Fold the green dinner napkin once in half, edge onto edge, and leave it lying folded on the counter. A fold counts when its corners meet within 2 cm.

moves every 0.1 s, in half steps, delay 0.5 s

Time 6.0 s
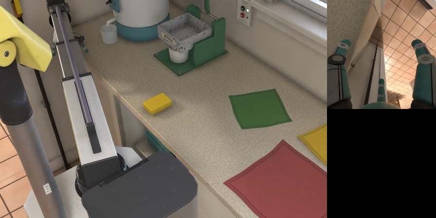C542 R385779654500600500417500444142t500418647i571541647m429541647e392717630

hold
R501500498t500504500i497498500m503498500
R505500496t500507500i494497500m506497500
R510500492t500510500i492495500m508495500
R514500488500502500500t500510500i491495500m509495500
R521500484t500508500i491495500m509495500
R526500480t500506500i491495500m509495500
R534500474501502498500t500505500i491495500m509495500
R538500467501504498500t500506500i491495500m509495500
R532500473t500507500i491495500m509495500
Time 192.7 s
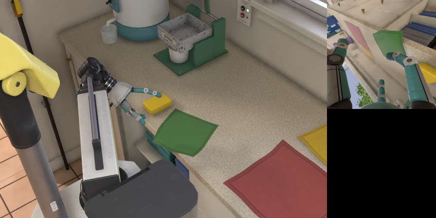C542 R469772550573562470505539592112t500413645i518511647m427542646e428734544

R500554500e500548500
R500552500e500548500
R500542500e497548501
R500528500e496534502
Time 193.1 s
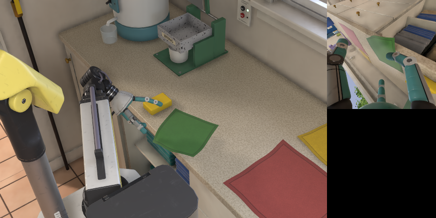C542 R469784550572563470504538592112t500413645i518511647m427542646e429747543

hold
hold
hold
hold
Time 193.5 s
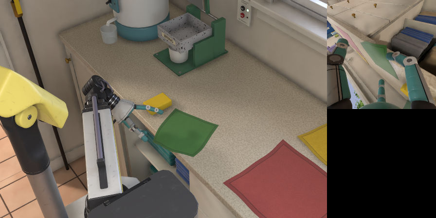C542 R469793550572563470504538592112t500413645i518511647m427542646e429754543

hold
hold
R500502500
R500504500
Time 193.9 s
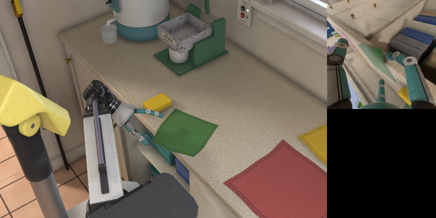C542 R469796550573562470505539592112t500413645i518511647m427542646e428758543

R500506500
R500508500
R500508500
R500510500
R500510500
R500510500
R500508500
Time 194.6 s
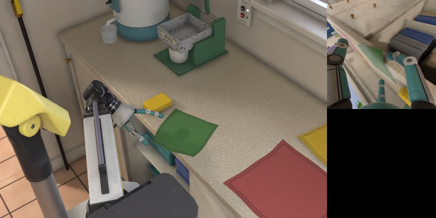C542 R469797550573562470505539592112t500413645i518511647m427542646e428759543

R500508500
R500508500
R500506500
R500504500
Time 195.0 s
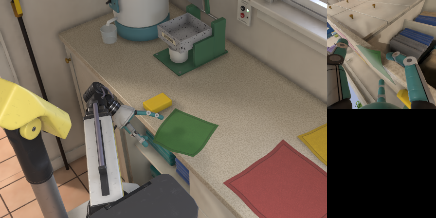C542 R469799550573562470505539592112t500413645i518511647m427542646e428761543

hold
hold
hold
R503502499
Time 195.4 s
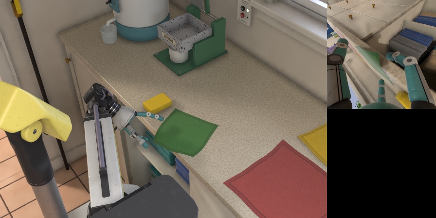C542 R469801550573562470505539592112t500413645i518511647m427542646e428763543

R508502498
R515502495
R518500492
R522500490498502499500
R525498489
R526500492
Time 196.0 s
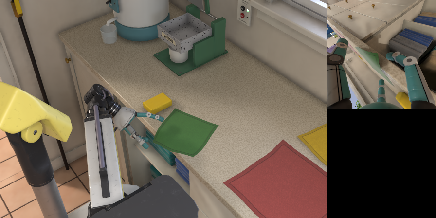C542 R469801549573562470505539592112t500413645i518511647m427542646e428763543

R523498493
R516498496500502500500
R511498497
R505500499
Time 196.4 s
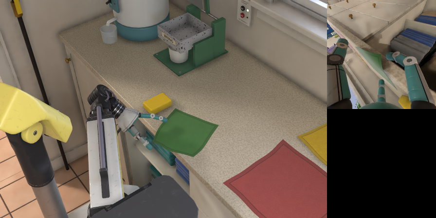C542 R473801548573561469506540592112t500413645i518511647m427542646e431763542

hold
hold
hold
hold
